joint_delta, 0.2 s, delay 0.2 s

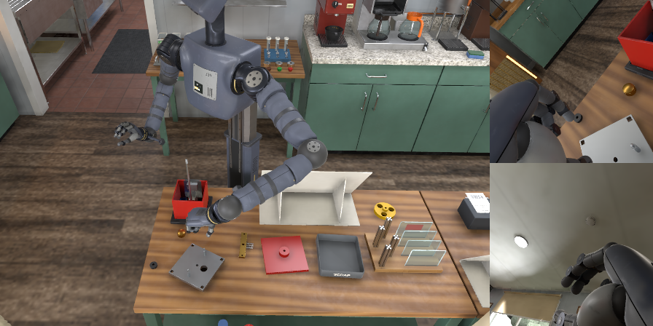R joints -32 38 -17 94 33 75 -9, 359 -303 1012, 99 17 1, -2 3 100, 26, tips 15 26 124, 24 68 125, 7 67 125, -10 40 66, -21 40 59. L joints 49 67 -66 92 116 -55 -70, 484 302 991, 2 -9 -100, -26 96 -10, 30, tips 15 -16 124, 15 -77 126, 6 -43 74, -10 -41 66, -22 -39 60. Torso joints 841. Base. Camera 1034 929 2000, -59 -47 -65, -63 78 1

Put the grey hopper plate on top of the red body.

R502499499496499502501501t500500500i500500500m500500500r500501500l500500500 L445438490350538494338501t500500500i500500500m500500500l500500500 T501 B500500500
